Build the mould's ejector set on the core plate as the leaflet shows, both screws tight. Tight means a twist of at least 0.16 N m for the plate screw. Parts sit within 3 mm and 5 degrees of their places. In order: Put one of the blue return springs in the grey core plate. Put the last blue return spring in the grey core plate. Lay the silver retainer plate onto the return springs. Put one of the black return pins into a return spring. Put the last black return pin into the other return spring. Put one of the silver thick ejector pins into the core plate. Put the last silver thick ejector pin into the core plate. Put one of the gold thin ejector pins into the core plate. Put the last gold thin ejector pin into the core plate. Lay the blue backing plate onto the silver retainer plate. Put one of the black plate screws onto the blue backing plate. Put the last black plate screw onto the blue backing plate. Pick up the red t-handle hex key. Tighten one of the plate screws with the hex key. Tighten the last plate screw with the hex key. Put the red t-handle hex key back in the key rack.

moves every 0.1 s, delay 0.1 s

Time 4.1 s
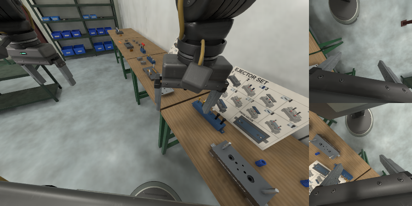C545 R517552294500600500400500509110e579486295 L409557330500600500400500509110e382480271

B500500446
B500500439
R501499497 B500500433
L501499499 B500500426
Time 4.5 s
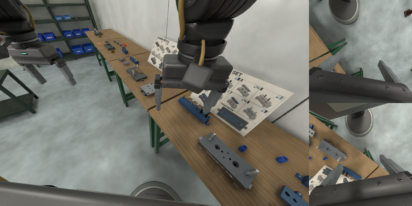C546 R517552294500600500400500509110e578486295 L409557330500600500400500509110e382480269

L501500501 B500500421
R501500501 B500500418
B500500415
B500500414
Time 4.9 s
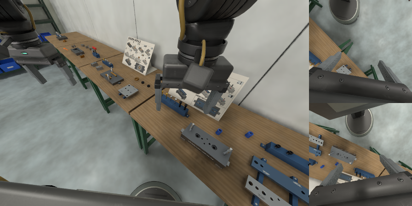C546 R517552294500600500400500509110e577486296 L410557330500600500400500509110e381480268

B500500414
B500500415
L500500500 B500500417
B500500420
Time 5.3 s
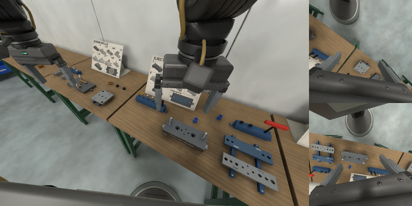C546 R517552294500600500400500509110e577486296 L410557330500600500400500509110e381480268

B500500427
B500500432
B500500439
L499500499 B500500445
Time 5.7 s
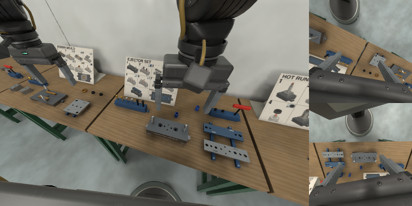C546 R517552294500600500400500509110e578486295 L410557330500600500400500509110e382480269

B500500454
L499500499 B500500464
B500500474
L498500499 B500500484
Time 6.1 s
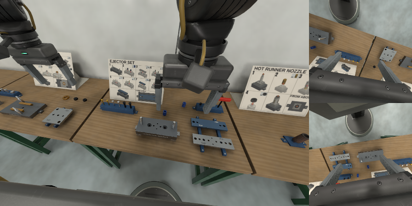C546 R517552294500600500400500509110e579486294 L409557330500600500400500509110e382480271

R498500500 L498500499
L498500499
R499500500
hold
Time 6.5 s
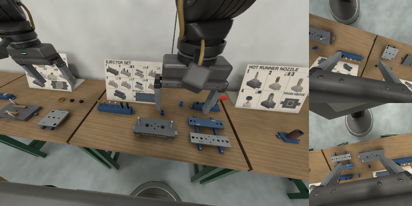C546 R517552294500600500400500509110e580486294 L409557330500600500400500509110e383480272

hold
R501500500500500500495
R500501502500502500500
R499503505500505500491e501498498
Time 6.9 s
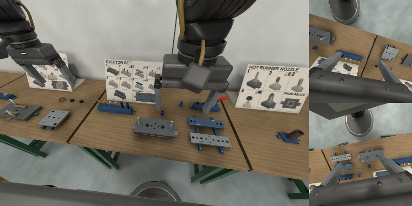C546 R517552294500600500400500509110e579486294 L409557330500600500400500509110e382480272

R499507511500509500500e501496496
R500511517500513500495e501496495
R500515523500517500500e499497497
R499518528500520500495e496497497
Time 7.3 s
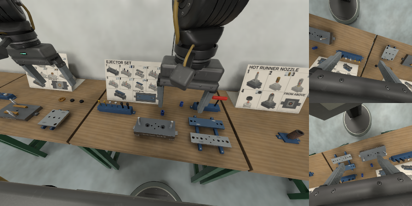C546 R517555299500600500403500522096e580485293 L409557330500600500400500509110e383480272

R499521534500521500500e493497499
R498524539501521500496
R498527542501522500500e489512515
R498529543501521500495e487513515
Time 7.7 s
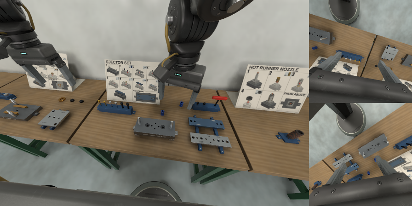C546 R516564312501600500413501549087e577485293 L409557330500600500400500509110e383480272

R498529544501521501500
R497528543501521501496e485518518
R497528543500522500500
R498527544500521500495
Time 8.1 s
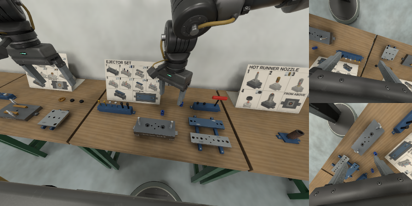C546 R515573327500600500428500569078e572491300 L409557330500600500400500509110e383480271

R498528543501521500500
R498530543501521500495
R499534538501521500500
R499538535501521500496
